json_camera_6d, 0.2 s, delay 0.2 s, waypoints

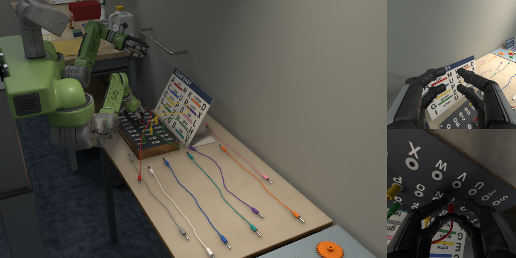R -267 -50 2058, 23 61 76, -84 -27 47, 13, tips 18 -14 147, 18 15 146, -18 4 146, -18 -7 146. L -236 -373 2048, 92 39 4, -17 48 -86, 21, tips 18 19 147, 18 -18 147, -18 -18 146, -18 19 146. Base. Camera 1051, 1 -87 -49
{"right": {"position": [-0.267, -0.050, 2.058], "rotation": [-0.489, 0.747, -0.451, -0.842, -0.271, 0.466], "gripper": 0.013, "thumb": [0.018, -0.014, 0.147], "index": [0.018, 0.015, 0.146], "middle": [-0.018, 0.004, 0.146], "ring": [-0.018, -0.007, 0.146]}, "left": {"position": [-0.236, -0.373, 2.048], "rotation": [0.356, -0.786, -0.505, -0.169, 0.477, -0.863], "gripper": 0.021, "thumb": [0.018, 0.019, 0.147], "index": [0.018, -0.018, 0.147], "middle": [-0.018, -0.018, 0.146], "ring": [-0.018, 0.019, 0.146]}, "base": [0.000, 0.000, 0.000]}

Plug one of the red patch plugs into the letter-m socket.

{"right": {"position": [-0.267, -0.057, 2.055], "rotation": [-0.490, 0.742, -0.457, -0.843, -0.271, 0.465], "gripper": 0.021, "thumb": [0.018, -0.018, 0.147], "index": [0.018, 0.019, 0.146], "middle": [-0.018, 0.022, 0.147], "ring": [-0.018, -0.022, 0.146]}, "left": {"position": [-0.234, -0.366, 2.045], "rotation": [0.363, -0.782, -0.506, -0.171, 0.478, -0.862], "gripper": 0.021, "thumb": [0.018, 0.019, 0.147], "index": [0.018, -0.018, 0.147], "middle": [-0.018, -0.019, 0.146], "ring": [-0.018, 0.019, 0.146]}, "base": [0.001, 0.000, 0.000]}
